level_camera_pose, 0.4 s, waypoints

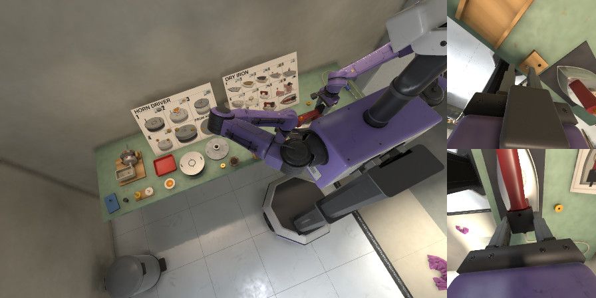R 439 989 686, -1 100 -1, -43 1 90, 47. L 216 1037 525, 0 100 0, 60 0 80, 29. Base. Camera 1108, -8 90 43, 100 9 0
R610747421499600499457501590047 L554759381500600500560500580029 B500500500

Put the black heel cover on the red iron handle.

R610750421500600500457500590037
